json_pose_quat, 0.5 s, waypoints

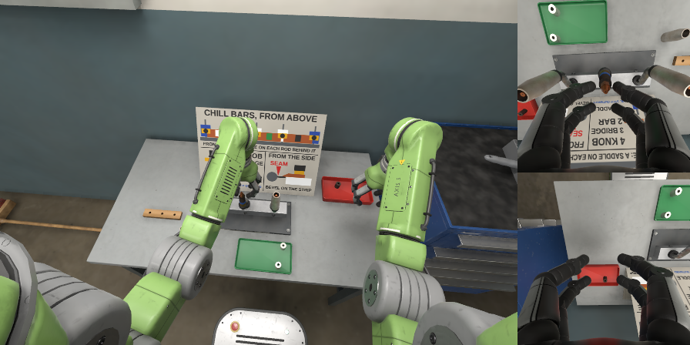R 473 -288 1024, 0 0 -100, -1 100 0, 40, tips 18 -28 147, 18 28 147, -18 28 146, -18 -28 146. L 495 89 981, 0 0 -100, 7 100 0, 23, tips 19 20 147, 18 -20 147, -18 -20 146, -18 20 146. Base. Head 5 55. Camera 105 5 1641, 57 5 -82, 9 -100 0
{"right": {"position": [0.473, -0.288, 1.024], "rotation": [0.002, -0.005, 1.000, 0.000], "gripper": 0.040, "thumb": [0.018, -0.028, 0.147], "index": [0.018, 0.028, 0.147], "middle": [-0.018, 0.028, 0.146], "ring": [-0.018, -0.028, 0.146]}, "left": {"position": [0.495, 0.089, 0.981], "rotation": [0.001, -0.037, -0.999, -0.002], "gripper": 0.023, "thumb": [0.019, 0.020, 0.147], "index": [0.018, -0.020, 0.147], "middle": [-0.018, -0.020, 0.146], "ring": [-0.018, 0.020, 0.146]}, "base": [0.000, 0.000, 0.000], "head": [0.086, 0.959]}

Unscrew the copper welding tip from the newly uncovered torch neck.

{"left": {"position": [0.490, 0.080, 0.981], "rotation": [0.002, -0.330, -0.944, 0.001], "gripper": 0.024, "index": [0.018, -0.019, 0.146], "middle": [-0.018, -0.019, 0.147], "ring": [-0.018, 0.019, 0.146]}, "head": [0.087, 0.959]}
